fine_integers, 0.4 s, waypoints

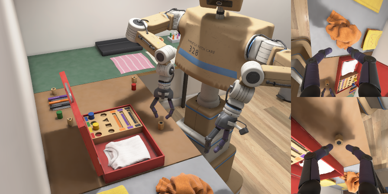R 348 -15 75, 16 14 -98, -65 76 0, 33, tips 0 -25 146, 0 25 147. L 452 352 186, 43 -4 -90, 89 -10 44, 40, tips 0 28 146, 0 -28 147. Base. Camera 1131 756 905, -55 -63 -55, -76 65 1
34811,-1535,7522,-10216,27573,1056,3334,0,-2540,14589,0,2454,14653,45172,35151,18592,20692,18579,4366,3966,0,2843,14595,0,-2783,14660,0,0,0

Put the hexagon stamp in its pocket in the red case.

35117,-1523,7531,-10215,27578,1043,3324,0,-2549,14588,0,2463,14647,45172,35173,18619,20701,18581,4381,3976,0,2863,14597,0,-2839,14655,2,-4,0
